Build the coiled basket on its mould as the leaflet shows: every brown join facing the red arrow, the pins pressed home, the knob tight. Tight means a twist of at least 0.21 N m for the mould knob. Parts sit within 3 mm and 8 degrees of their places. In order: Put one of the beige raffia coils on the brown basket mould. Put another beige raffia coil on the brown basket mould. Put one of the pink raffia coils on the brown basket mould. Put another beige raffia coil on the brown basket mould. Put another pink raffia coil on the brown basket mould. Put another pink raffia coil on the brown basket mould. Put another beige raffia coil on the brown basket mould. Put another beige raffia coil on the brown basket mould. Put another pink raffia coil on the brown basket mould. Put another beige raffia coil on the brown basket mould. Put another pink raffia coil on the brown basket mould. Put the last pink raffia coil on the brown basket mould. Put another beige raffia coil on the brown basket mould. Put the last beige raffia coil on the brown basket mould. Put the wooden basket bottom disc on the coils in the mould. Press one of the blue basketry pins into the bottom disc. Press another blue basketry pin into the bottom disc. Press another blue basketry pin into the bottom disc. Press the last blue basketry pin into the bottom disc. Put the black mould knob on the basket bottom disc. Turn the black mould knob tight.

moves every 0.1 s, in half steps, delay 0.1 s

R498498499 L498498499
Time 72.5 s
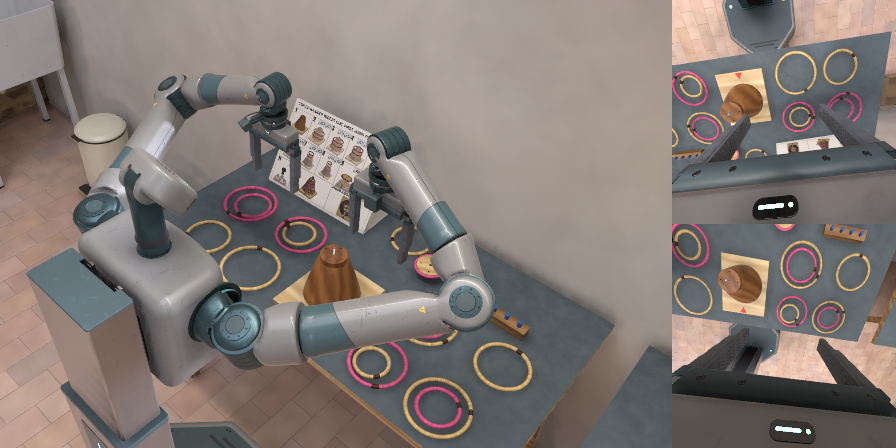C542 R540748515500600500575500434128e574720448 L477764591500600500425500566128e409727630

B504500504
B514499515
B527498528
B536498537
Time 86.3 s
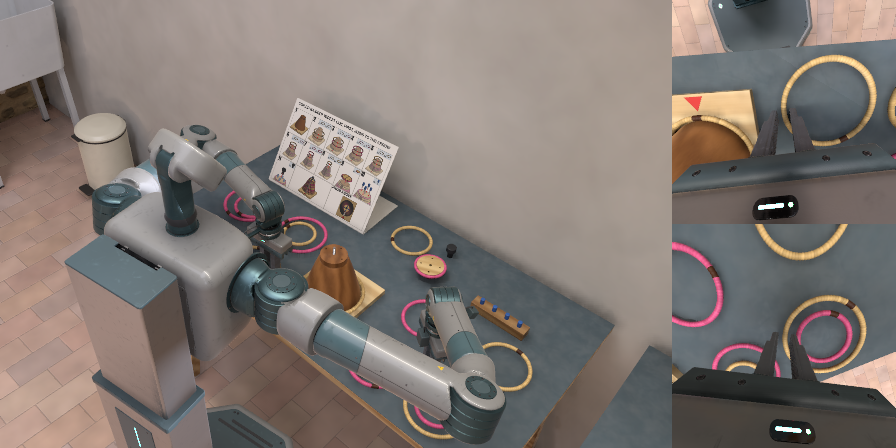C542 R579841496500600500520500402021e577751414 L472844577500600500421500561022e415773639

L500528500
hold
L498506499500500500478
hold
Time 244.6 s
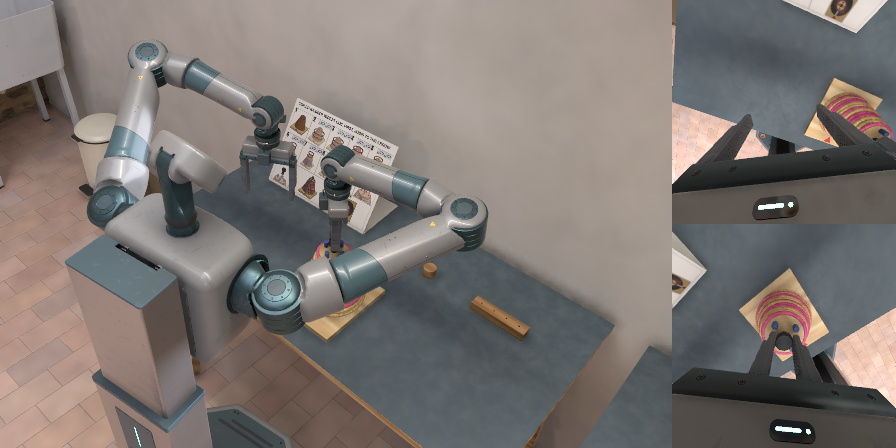C542 R517797565500600500485500401030e584727514 L471790607500600500598500479119e392706636

R498500500500650500500e495476497
R498500500500650500500
R498500500500652500500
R496500501500652500500e493472498
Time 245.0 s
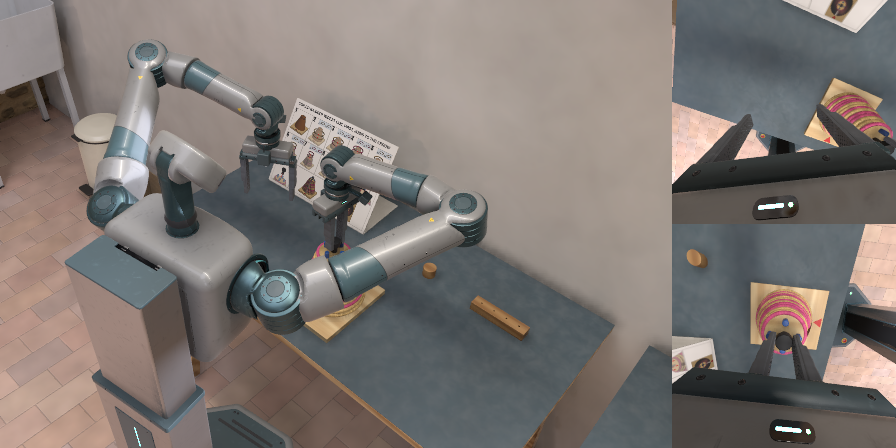C542 R517797565500600500417500445030e583723513 L471790607500600500598500479119e392706636

R497500503500652500500
R499500502500650500500
R499500502500650500500
R499500502502650500500e491472498
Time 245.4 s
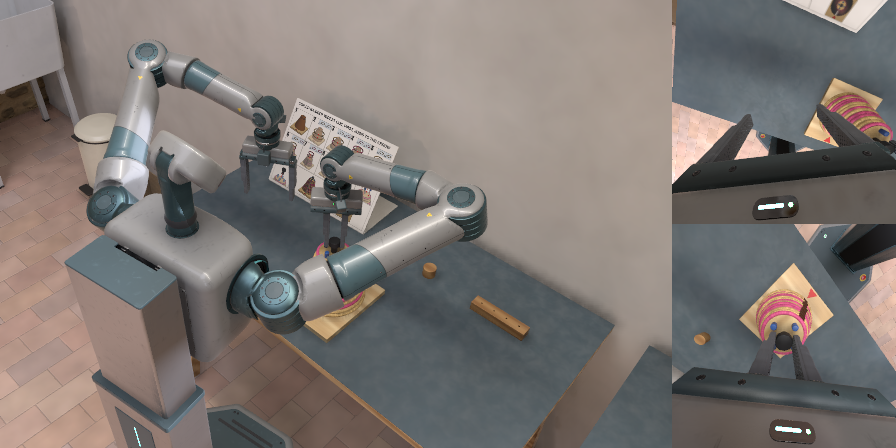C542 R517797565500600500401500516030e582719513 L471790607500600500598500479119e392706636

R499500502502652500500
R498500500502652500500
R500500500502644500500e489470497
R500498500502616500500
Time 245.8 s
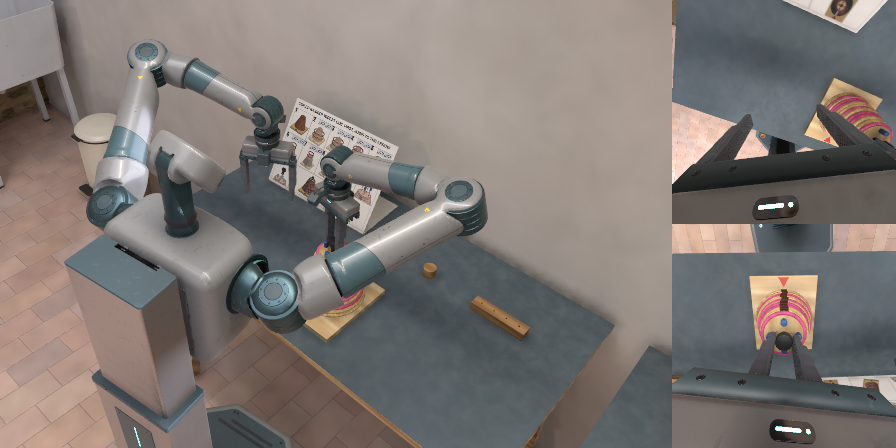C542 R517797565500600500455500589030e581714512 L471790607500600500598500479119e392706636

R500498500500584500500
R500498500500552500500
R500498500500530498514
R500498500500514498509
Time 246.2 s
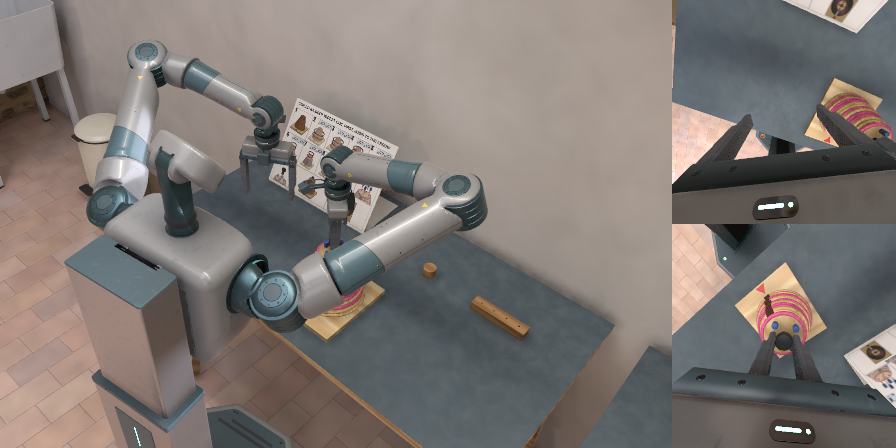C542 R517797566500600500500500600030e580711511 L471790607500600500598500479119e392706636

hold
R498498499500502500500
R497498497502490500500
R499498496502450500500
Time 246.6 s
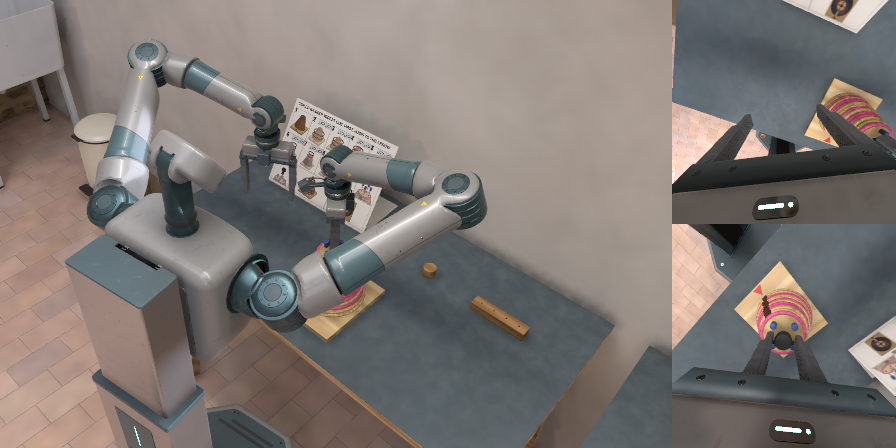C542 R517797566500600500504500600039e579711512 L471790607500600500598500479119e392706636

R500498498500404500500
R500500498500372500500e509530504
R500500500500358500500
R500500498500352500500
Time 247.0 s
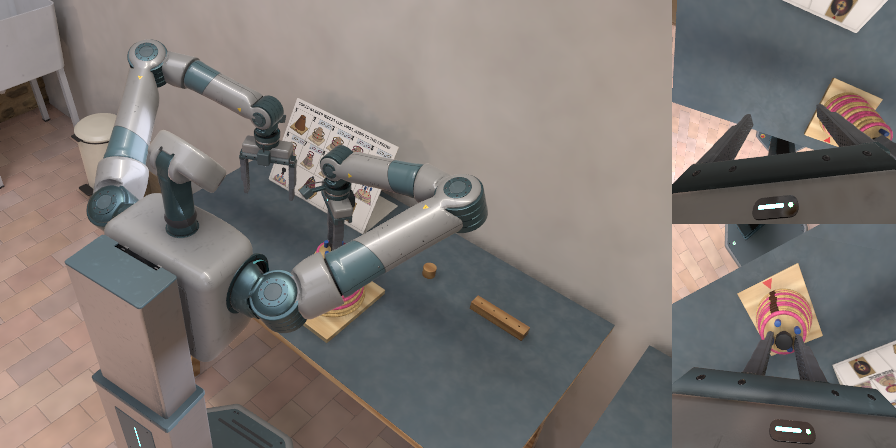C542 R517797566500600500464500593039e580714512 L471790607500600500598500479119e392706636

R500498498500350500500e508532506
R500498498500350500500
R498498500500350500500
R498500499500350500500e506530507
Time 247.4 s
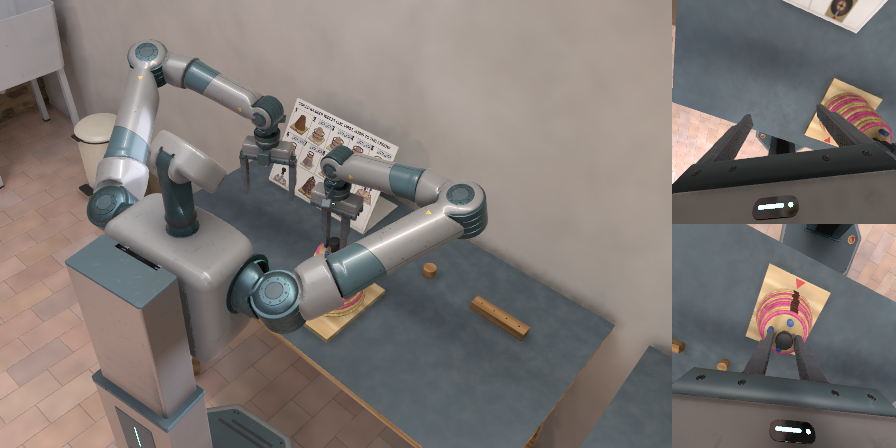C542 R517797565500600500407500536039e582718512 L471790607500600500598500479119e392706636

R498500499500350500500
R498498499500350500500
R498498499500350500500e507528504
R498498499500350500500
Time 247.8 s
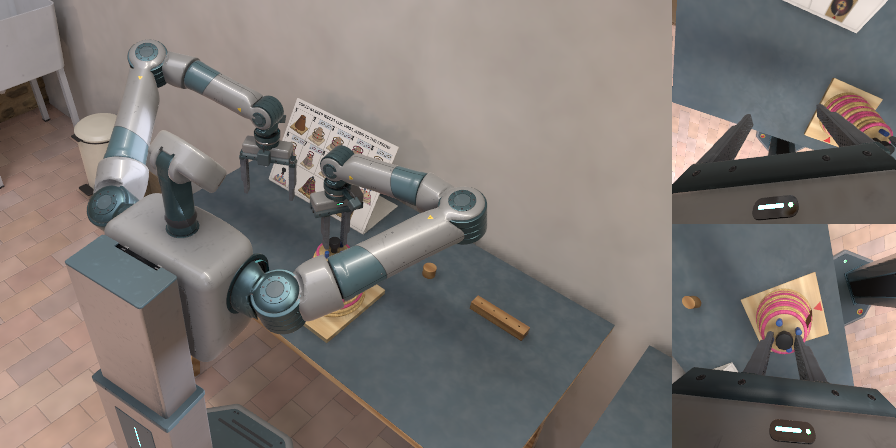C542 R517797566500600500416500446039e583724513 L471790607500600500598500479119e392706636

R498498499500350500500
R500498498500350500500e503526505
R500498498500350500500
R500498498500350500500
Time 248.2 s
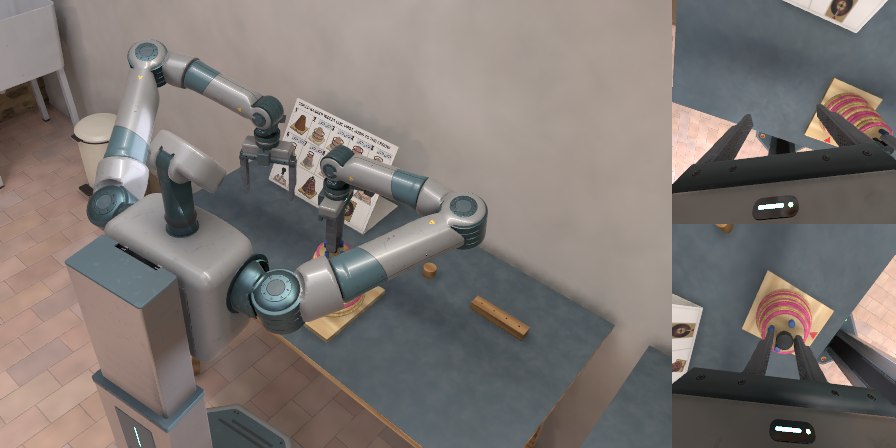C542 R517797566500600500484500401039e584728514 L471790607500600500598500479119e392706636

R498500499500350500500e502528508
R498500499500350500500
R498500499500350498500e502524508
R498498499500350500500
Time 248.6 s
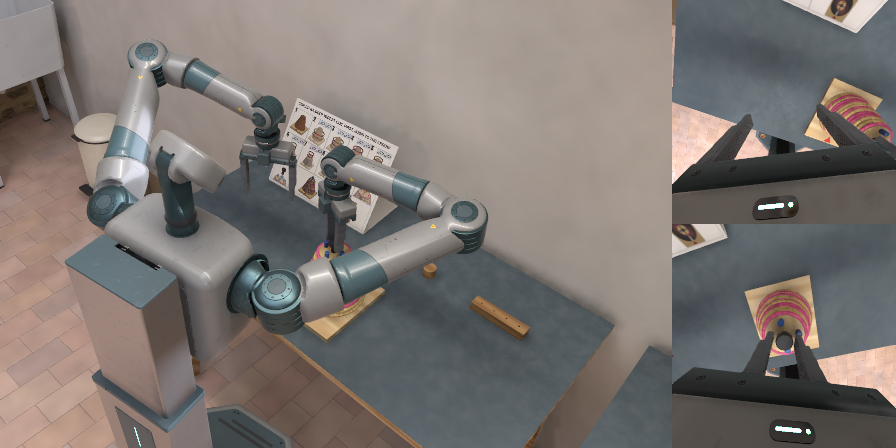C542 R517797566500600500562500422039e585733515 L471790607500600500598500479119e392706636

R498500500500350500500e501522506
R500500500500350500500
R500498500500360500500
R500498498500400498500
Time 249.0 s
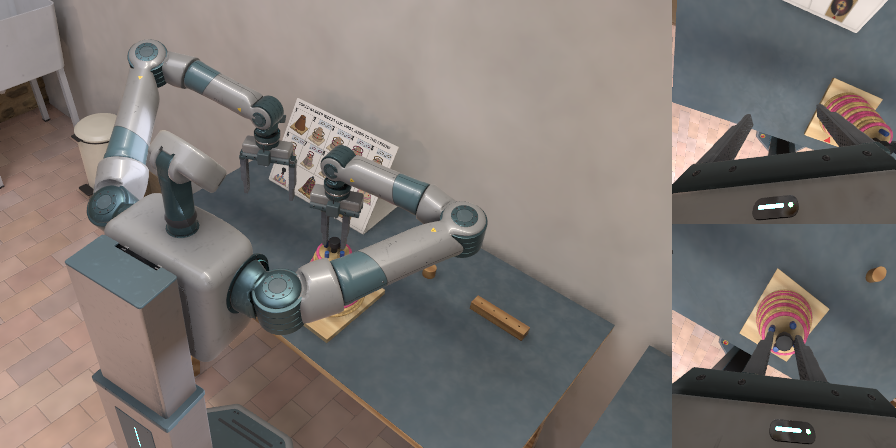C542 R517797566500600500600500493039e585736515 L471790607500600500598500479119e392706636

R500498498500444498500
hold
hold
hold
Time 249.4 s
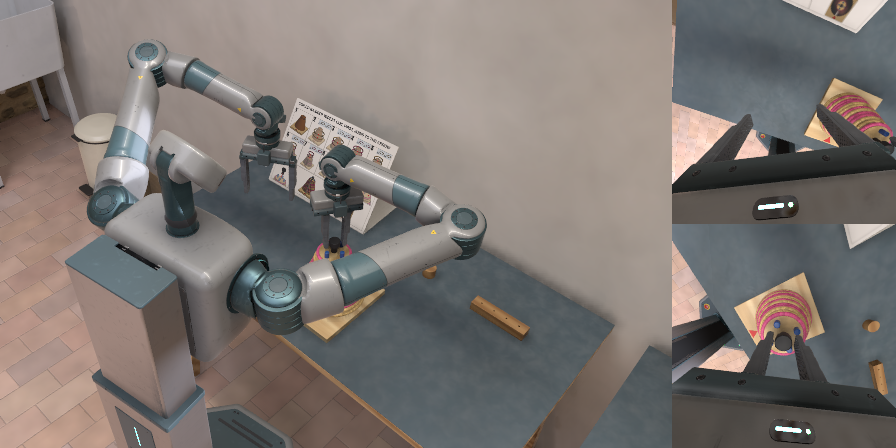C542 R517797566500600500596500527039e585737516 L471790607500600500598500479119e392706636

hold
R500498498500500500461
hold
R500498498
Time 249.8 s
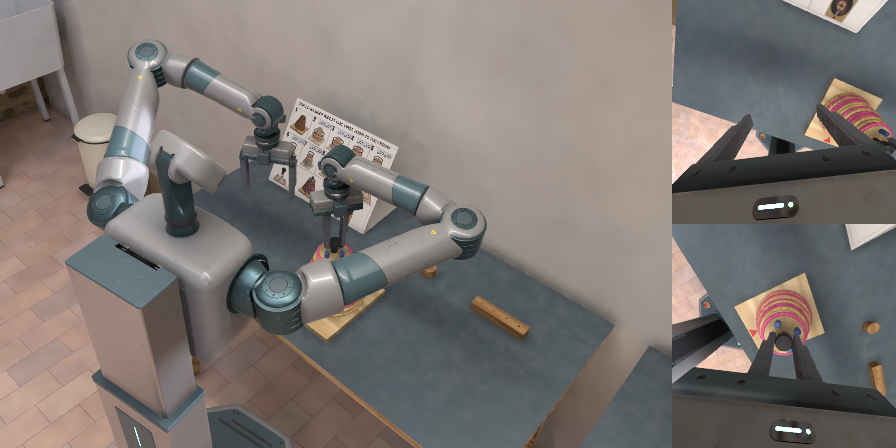C542 R517797566500600499596500527030e585737516 L471790607500600500598500479119e392706636

hold
hold
R500498498502530500500
R499498496502574500500e501484494
R499498496502616500500
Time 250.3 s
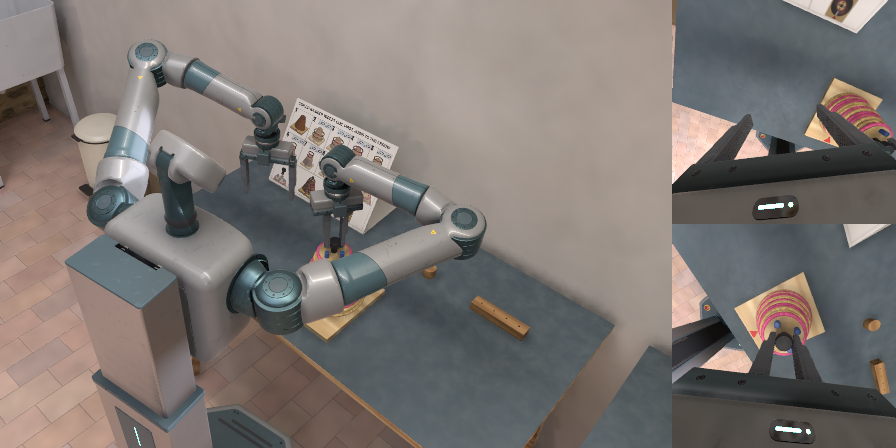C542 R517797566500600500598500520030e585737516 L471790607500600500598500479119e392706636

R499498496500638500500
R497498497500646500500e499480496
R497498497500650500500
R497498497500650500500e497476497
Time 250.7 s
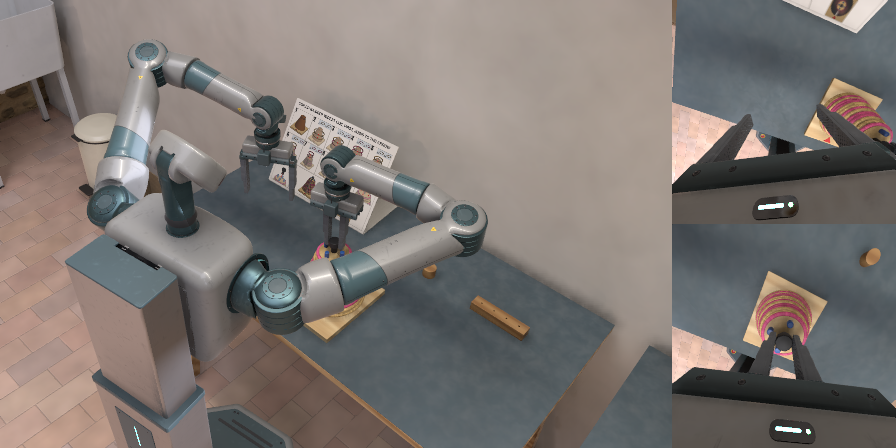C542 R518797566500600500580500439030e585733515 L471790607500600500598500479119e392706636

R497498497500650500500
R495498497500650500500
R495498497500650500500e497476497
R496498499500652500500
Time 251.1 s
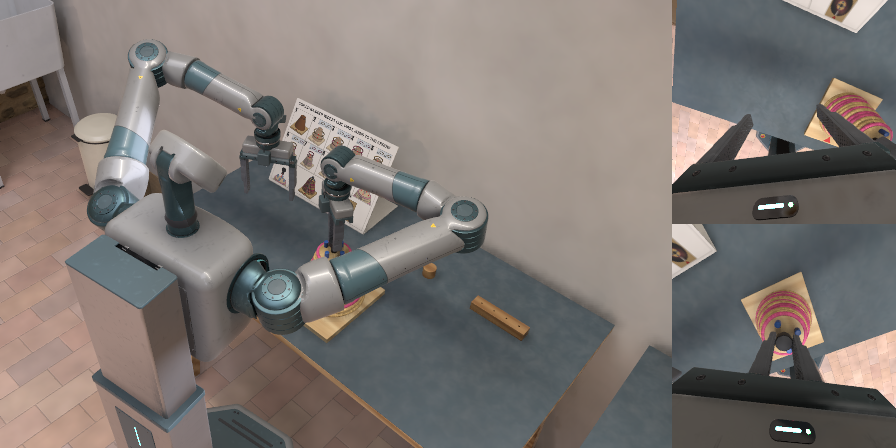C542 R518797566500600500508500400030e584729514 L471790607500600500598500479119e392706636

R496498499500652500500
R496498499500652500500e495474497
R496498499500650500500
R496498501500650500500
